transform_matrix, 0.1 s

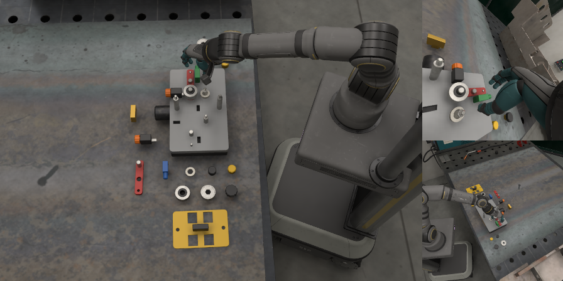R 504 92 111, 0 0 -100, 92 -39 0, 48, tips 13 9 105, 20 69 105, 5 69 105. Base. Camera 216 764 1215, 14 -40 -91, -93 -36 1
matrix: 0.392 0.920 -0.001 0.504 0.920 -0.392 -0.001 0.092 -0.001 0.000 -1.000 0.111; gripper: 0.048; thumb: 0.013 0.009 0.105; index: 0.020 0.069 0.105; middle: 0.005 0.069 0.105
base: 0.000 0.000 0.000

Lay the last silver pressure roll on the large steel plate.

matrix: 0.486 0.874 0.000 0.504 0.874 -0.486 -0.002 0.127 -0.001 0.001 -1.000 0.114; gripper: 0.047
